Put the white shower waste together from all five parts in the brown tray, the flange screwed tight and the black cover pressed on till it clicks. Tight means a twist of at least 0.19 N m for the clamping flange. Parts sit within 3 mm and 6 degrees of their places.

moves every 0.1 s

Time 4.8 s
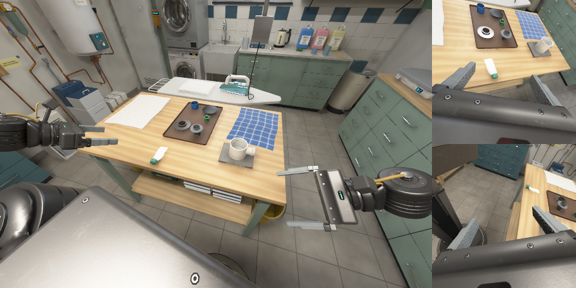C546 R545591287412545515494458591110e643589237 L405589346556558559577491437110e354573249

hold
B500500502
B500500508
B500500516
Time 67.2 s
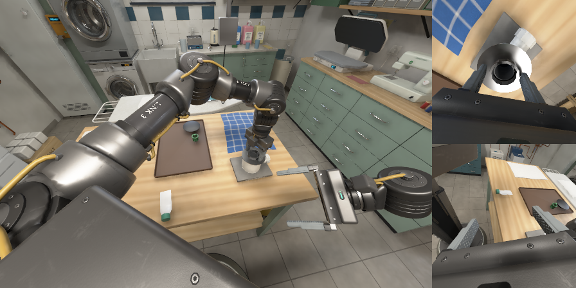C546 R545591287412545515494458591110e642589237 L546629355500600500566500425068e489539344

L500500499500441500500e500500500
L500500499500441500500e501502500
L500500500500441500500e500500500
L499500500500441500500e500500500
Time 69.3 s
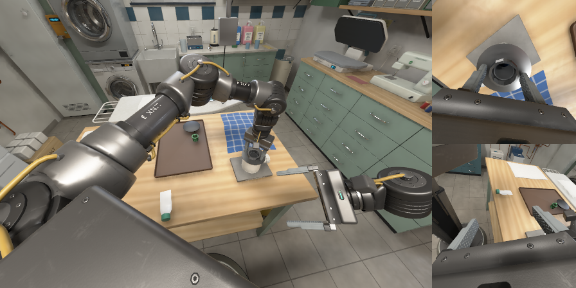C546 R545591287412545515494458591110e642589237 L546629355500600500420500560068e489540345

hold
hold
hold
hold
hold
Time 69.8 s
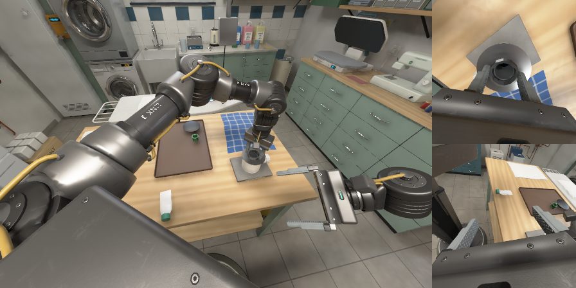C546 R545591287412545515494458591110e642589237 L546629355500600500420500559056e489540344

L500500499500513500500e502494498
L500501499500535500500
L500501499500553500500
L500501499500560500500e504486495
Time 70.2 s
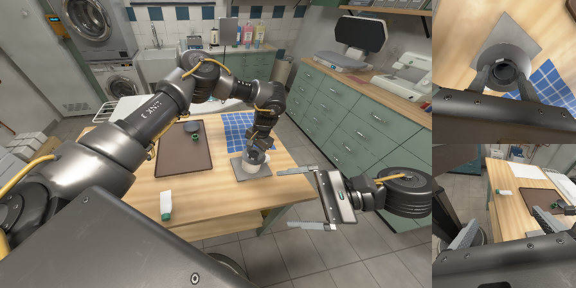C546 R545591287412545515494458591110e642589237 L546629355500600500449500586056e490537344

L500501500500561500500
L500501500500562500500
L500501500500562500500
L500501500500562500500
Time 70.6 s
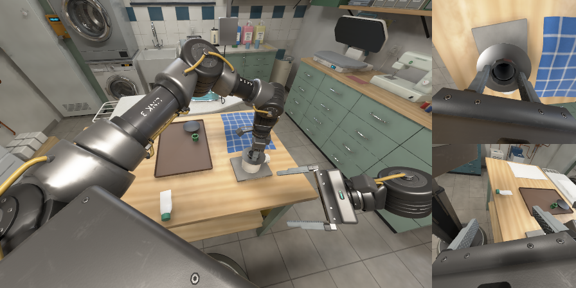C546 R545591287412545515494458591110e643589237 L546629355500600500529500596056e491531342

L500501500500562500500e502496498
L500501500500561500500
L500501500500561500500e501501500
L500501500500561500500e500503501
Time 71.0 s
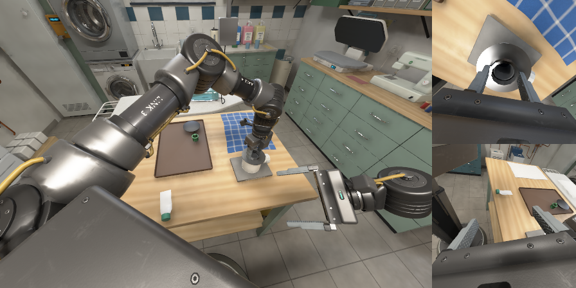C546 R545591287412545515494458591110e642589237 L546629355500600500591500542056e492529341

L500501500500561500500e500503501
L500501500500561500500e501501500
L500502500500561500500e501502500
L500502500500561500500e500501500
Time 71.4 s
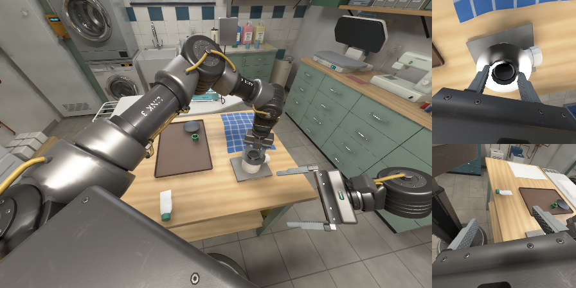C546 R545591287412545515494458591110e642589237 L546629355500600500592500461056e492530341

L500502500500562500500e500501500
L500502500500561500500e500501500
L500502500500559500500e499502501
L500502500500554500500
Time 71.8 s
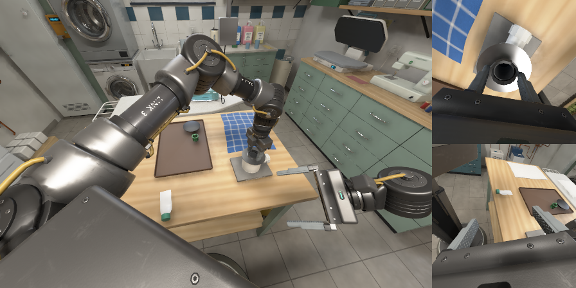C546 R545591287412545515494458591110e642589237 L546629355500600500534500406056e492530341

L500502500500545500500e500501500
L500502500500534500500e498504502
L500502500500521500500
L500502500500511500500
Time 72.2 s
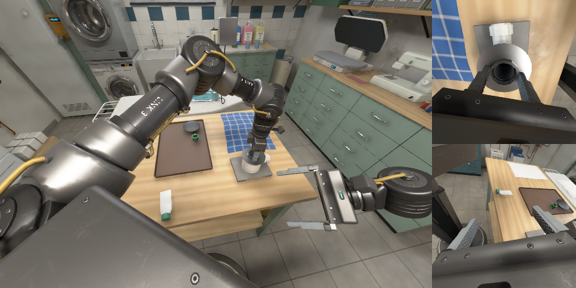C546 R545591287412545515494458591110e642589237 L546629355500600500489500401056e492530341

hold
hold
hold
L500501500500502500514
L500501500500501500512
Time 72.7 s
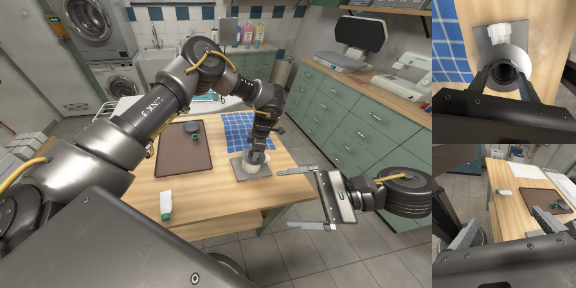C546 R545591287412545515494458591110e642589237 L546629355500600500484500401056e492530341

hold
hold
L500500500500501500500
hold
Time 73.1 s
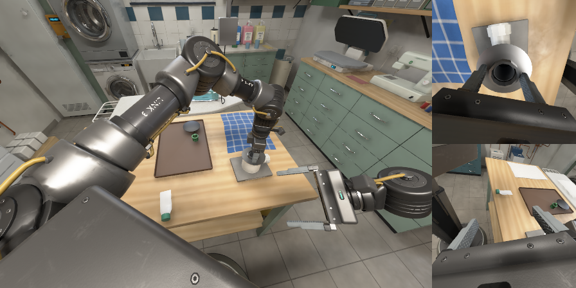C546 R545591287412545515494458591110e642589237 L546630354500600500483500401068e492530341

L500494500
L500483500501498499500
L494475504503494498495
L484473510505488497500
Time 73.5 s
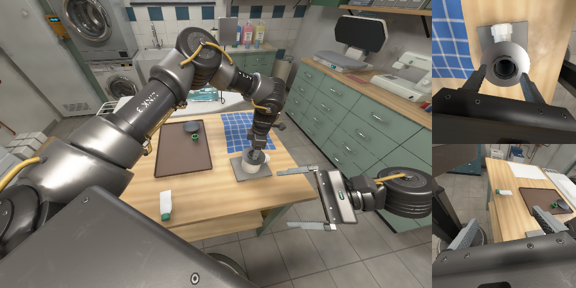C546 R545591287412545515494458591110e642589237 L546624355501600502486502401068e490527341

L473480518506484497500
L466492523506482496500
L463502525506482495493
L462505526506482494500
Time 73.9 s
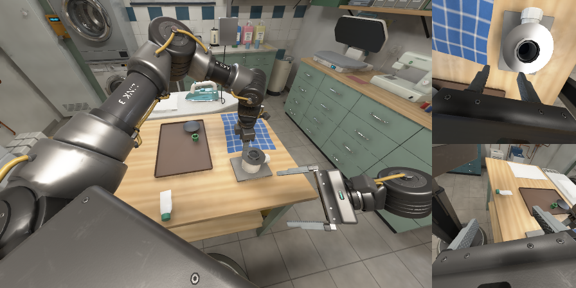C546 R545591287412545515494458591110e642589237 L532620364506599512513511401056e476523346

L462505525506482494500
L462504525506482494500
L461505525506482494492
L461505525506482493500
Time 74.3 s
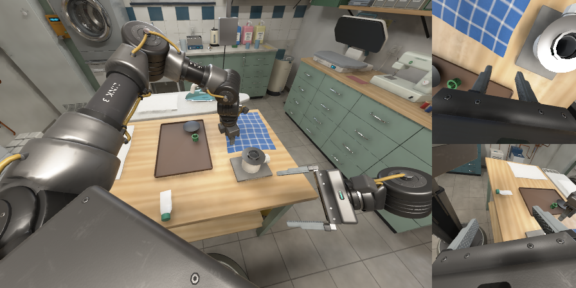C546 R545591287412545515494458591110e642589237 L517622374510597522537517409048e459525351

L461505525506483493500e454513507
L462505525506483492500e453515505
L462505525505483492492
L462504525505483491500
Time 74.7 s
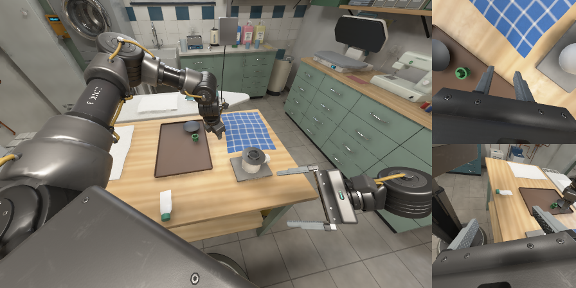C546 R545591287412545515494458591110e643589237 L502624384514594532559517421040e440530353

L462504524505484491492
L462504525505484490500
L462505525504484490500
L462507525504484489500
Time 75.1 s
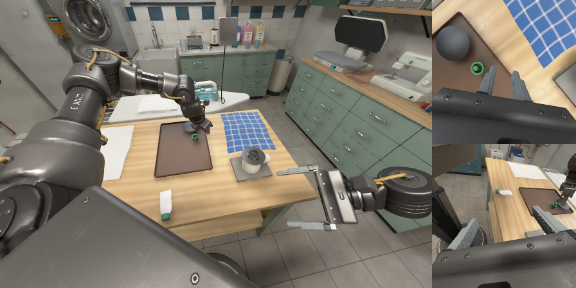C546 R545591287412545515494458591110e643589237 L487626394519589541577512438032e423536352

L463511524504484489500
L464513523504484489500e465518490
L469514520504486490500e471515490
L476512516503489491500
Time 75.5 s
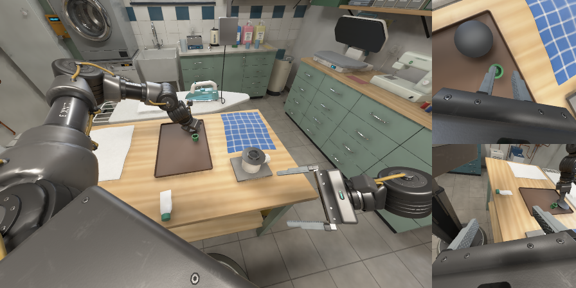C546 R545591287412546515494458591110e643589237 L474631403522584549589503455032e409542348

L486509510502494494500
L493504505
hold
L501500499500500500500
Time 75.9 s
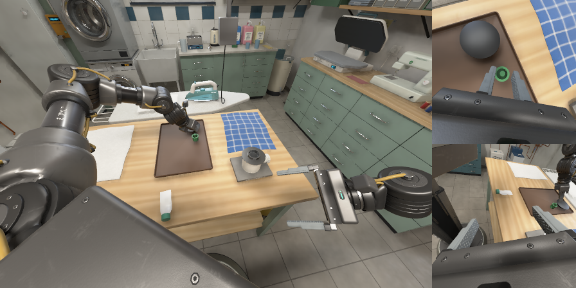C546 R545591287412545515494458591110e643589237 L471632405523583551591500458032e405545346

L501500499
L501501500
L501507503
L503515505
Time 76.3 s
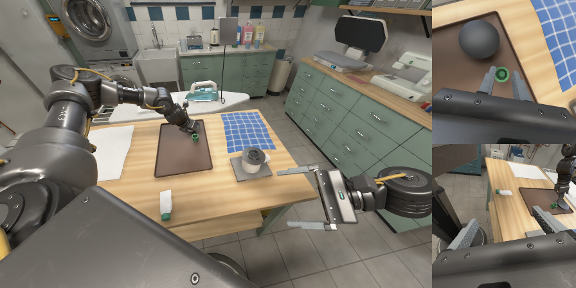C546 R545591287412545515494458591110e643589237 L472634406523583551591500458032e405546347

L503523505
L502525504
L500520502
L500512500
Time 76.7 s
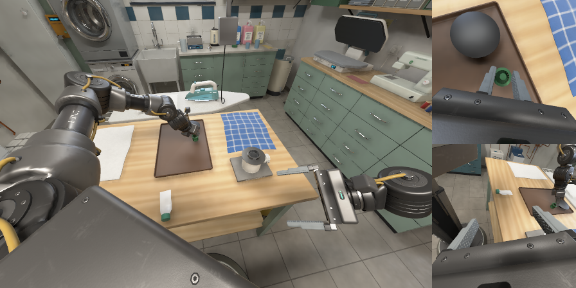C546 R545591287412545515494458591110e642589237 L472642407523583551591500458032e408551348

hold
hold
hold
L500500500500500500491
hold
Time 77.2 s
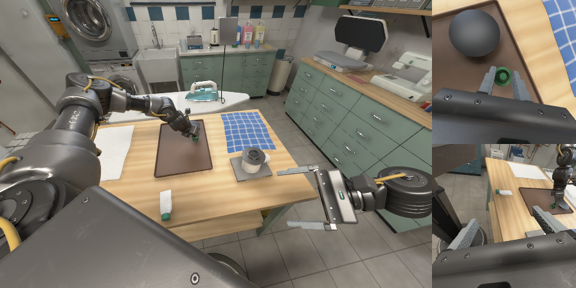C546 R545591287412545515494458591110e642589237 L472643407523583551591500458032e408551348

L500500500
hold
L500499500500500500484
hold
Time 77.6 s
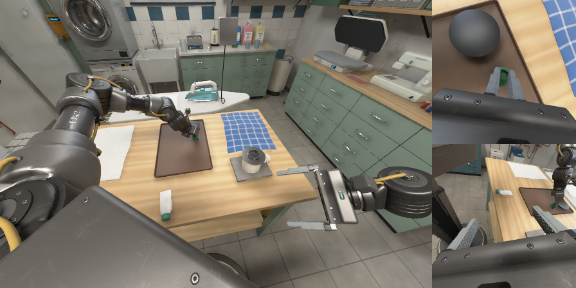C546 R545591287412545515494458591110e643589237 L472643407523583551591500458014e408551348

hold
L500500500
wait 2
L500495500
L500488500
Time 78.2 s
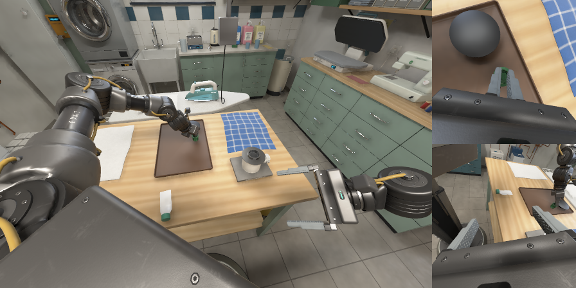C546 R545591287412545515494458591110e642589237 L472642407523583551591500458013e408551348

L501477499
L502466498
L505462497e498479498
L509468494e503480500
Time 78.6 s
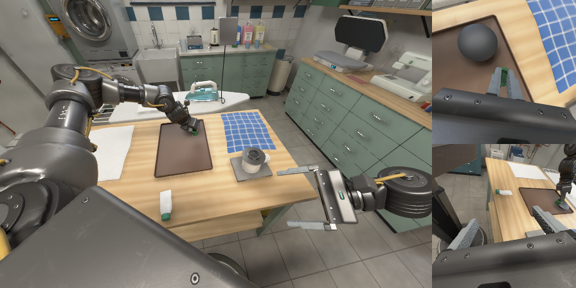C546 R545591287412545515494458591110e643589237 L473631406524583551591500458013e406545347

L510481493
L506492496
L502498499
hold
